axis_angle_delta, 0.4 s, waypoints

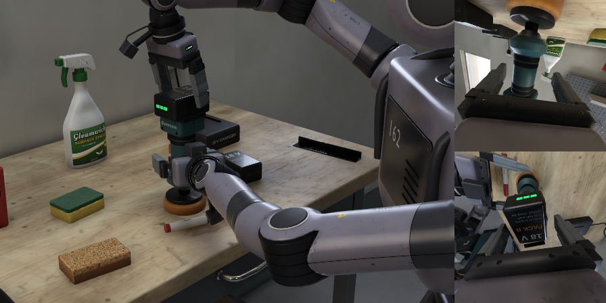R 485 -334 244, -18 -17 -97, 71 -71 -1, 94. L 490 -301 122, 33 -93 -18, 94 34 1, 94. Camera 430 874 616, -2 -93 -38, -100 2 0

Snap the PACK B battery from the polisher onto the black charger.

right position: -0.2 0.0 -1.3; rotation: 0.02 0.01 -1.00 0.5
left position: 0.7 -1.3 -0.2; rotation: 0.00 0.00 1.00 0.5
